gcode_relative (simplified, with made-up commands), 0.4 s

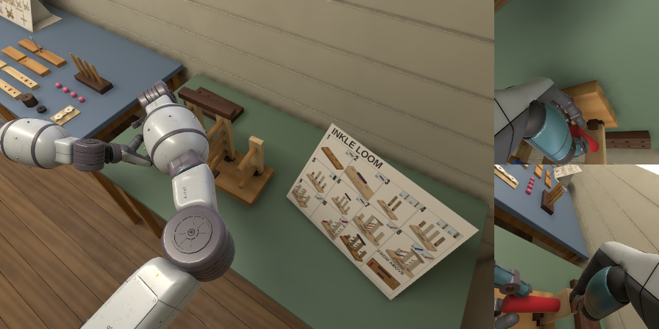R 781 423 928, 33 11 -94, 19 97 18, 0, tips 17 53 152, 25 63 155, 9 56 78. L 692 398 877, 95 32 -3, -11 41 91, 17, tips 25 -39 153, 35 -76 155, 8 -76 154. Base. Camera 526 -345 1637, 36 47 -81, 77 -64 -3

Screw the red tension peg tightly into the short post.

T2 G91 G1 X0.0 Y0.0 Z0.0 A0.0 B0.0 C0.0 S38.6
T2 M100 (thumb) -2.7 14.1 0.3
T2 M100 (index) -0.7 -11.6 0.1
T2 M100 (middle) 0.9 -13.7 0.1
